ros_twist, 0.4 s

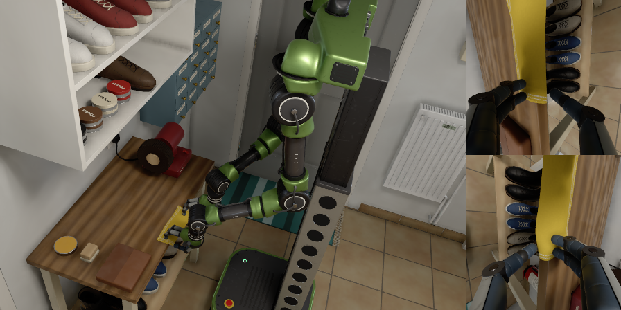R 391 115 3, 66 14 -74, 72 15 68, 22, tips 0 -18 145, 12 21 147, -12 21 147. L 392 272 0, 66 -15 -73, -72 16 -68, 36, tips 0 18 145, 12 -35 146, -12 -34 147. Camera -7 1241 1358, 17 -75 -65, -94 -31 11

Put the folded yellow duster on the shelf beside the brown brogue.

right_twist: {linear: {x: 0.010, y: 0.002, z: 0.008}, angular: {x: 0.03, y: -0.14, z: 0.00}}
right_gripper: {position: 0.007}
right_thumb: {thumb_x: 0.000, thumb_y: 0.014, thumb_z: 0.000}
right_index: {index_x: 0.000, index_y: -0.010, index_z: -0.002}
right_middle: {middle_x: 0.000, middle_y: -0.010, middle_z: -0.002}
left_twist: {linear: {x: 0.008, y: -0.003, z: 0.009}, angular: {x: -0.04, y: -0.14, z: 0.00}}
left_gripper: {position: 0.029}
left_thumb: {thumb_x: 0.000, thumb_y: -0.014, thumb_z: 0.000}
left_index: {index_x: 0.000, index_y: 0.000, index_z: 0.000}
left_middle: {middle_x: 0.000, middle_y: 0.000, middle_z: 0.000}
